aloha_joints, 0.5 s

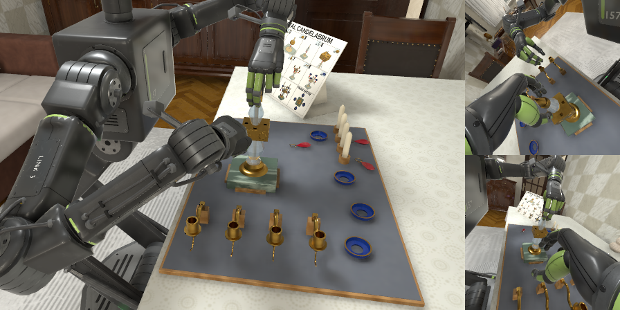R joints -3 65 17 131 123 -71 -18, 279 -195 214, -21 48 -85, 47 81 34, 53, tips 15 13 124, 24 80 126, 6 81 125, -10 40 66, -21 39 60. L joints 107 36 -89 114 120 -60 -21, 343 4 254, 0 1 -100, 13 99 1, 42, tips 15 -18 124, 23 -75 125, 7 -75 125, -10 -40 66, -21 -39 60. Torso joints 356. Base. Camera 397 -819 616, -11 83 -54, 99 14 1
[1.866, 0.622, -1.552, 1.989, 2.093, -1.044, -0.375, 0.44, 0.015, -0.018, 0.124, 0.023, -0.075, 0.125, 0.007, -0.075, 0.125, -0.010, -0.040, 0.066, -0.021, -0.039, 0.060, -0.058, 1.135, 0.303, 2.290, 2.143, -1.246, -0.317, 0.55, 0.015, 0.013, 0.124, 0.024, 0.080, 0.126, 0.006, 0.081, 0.125, -0.010, 0.040, 0.066, -0.021, 0.039, 0.060, 0.356, 0.000, 0.000, 0.000]

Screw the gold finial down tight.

[2.260, 0.594, -1.835, 2.251, 1.616, -0.874, 0.876, 0.44, 0.015, -0.018, 0.124, 0.023, -0.075, 0.125, 0.007, -0.075, 0.125, -0.010, -0.040, 0.066, -0.021, -0.039, 0.060, -0.035, 1.151, 0.305, 2.290, 2.162, -1.246, -0.300, 0.55, 0.015, 0.012, 0.124, 0.024, 0.080, 0.126, 0.006, 0.080, 0.125, -0.010, 0.040, 0.065, -0.021, 0.039, 0.060, 0.354, 0.000, 0.000, 0.000]
